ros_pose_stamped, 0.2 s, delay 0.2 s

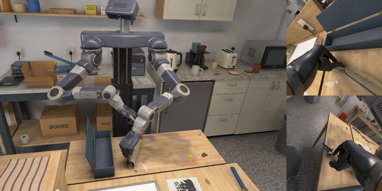R 344 -11 90, 0 0 -100, 32 95 0, 12, tips 15 28 124, 15 66 126, 6 44 74, -10 40 66, -21 39 59. L 551 -56 52, 0 0 -100, -53 85 0, 0, tips 15 -39 125, 16 -52 126, 6 -45 63, -10 -43 56, -22 -42 51. Base. Camera 1335 -173 777, -87 21 -44, 21 98 5
right_pose: {position: {x: 0.3439, y: -0.0113, z: 0.0901}, orientation: {x: -0.162, y: -0.987, z: 0.001, w: 0.000}}
right_gripper: {position: 0.0120}
right_thumb: {thumb_x: 0.0147, thumb_y: 0.0277, thumb_z: 0.1244}
right_index: {index_x: 0.0154, index_y: 0.0656, index_z: 0.1255}
right_middle: {middle_x: 0.0061, middle_y: 0.0438, middle_z: 0.0745}
right_ring: {ring_x: -0.0100, ring_y: 0.0403, ring_z: 0.0659}
right_little: {little_x: -0.0211, little_y: 0.0390, little_z: 0.0592}
left_pose: {position: {x: 0.5513, y: -0.0559, z: 0.0524}, orientation: {x: 0.276, y: -0.961, z: -0.002, w: 0.000}}
left_gripper: {position: 0.0000}
left_thumb: {thumb_x: 0.0145, thumb_y: -0.0392, thumb_z: 0.1253}
left_index: {index_x: 0.0164, index_y: -0.0520, index_z: 0.1258}
left_middle: {middle_x: 0.0063, middle_y: -0.0449, middle_z: 0.0627}
left_ring: {ring_x: -0.0104, ring_y: -0.0431, ring_z: 0.0557}
left_little: {little_x: -0.0218, little_y: -0.0417, little_z: 0.0507}
base: {forward: 0.0000, left: 0.0000, turn_left: 0.000}

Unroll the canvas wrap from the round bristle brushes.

right_pose: {position: {x: 0.3767, y: -0.0187, z: 0.1003}, orientation: {x: -0.162, y: -0.987, z: 0.001, w: 0.000}}
right_thumb: {thumb_x: 0.0148, thumb_y: 0.0281, thumb_z: 0.1244}
right_index: {index_x: 0.0146, index_y: 0.0655, index_z: 0.1256}
right_middle: {middle_x: 0.0059, middle_y: 0.0437, middle_z: 0.0742}
right_ring: {ring_x: -0.0101, ring_y: 0.0404, ring_z: 0.0654}
right_little: {little_x: -0.0216, little_y: 0.0389, little_z: 0.0593}
left_pose: {position: {x: 0.5444, y: -0.0466, z: 0.0797}, orientation: {x: 0.202, y: -0.979, z: 0.000, w: -0.001}}
left_thumb: {thumb_x: 0.0166, thumb_y: -0.0539, thumb_z: 0.1204}
left_index: {index_x: 0.0184, index_y: -0.0380, index_z: 0.1209}
left_middle: {middle_x: 0.0063, middle_y: -0.0446, middle_z: 0.0632}
left_ring: {ring_x: -0.0106, ring_y: -0.0435, ring_z: 0.0554}
left_little: {little_x: -0.0211, little_y: -0.0409, little_z: 0.0514}
